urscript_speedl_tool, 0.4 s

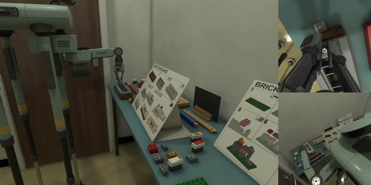R -160 357 1330, 0 100 0, 100 0 -5, 8. Base. Camera 1184, 0 32 95, 100 1 0

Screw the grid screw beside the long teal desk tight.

speedl(in_tool([-0.005, 0.011, 0.001, 0.00, 0.00, 1.89]), a=5)
rq_move(255)
set_base([0.000, 0.000, 0.000])
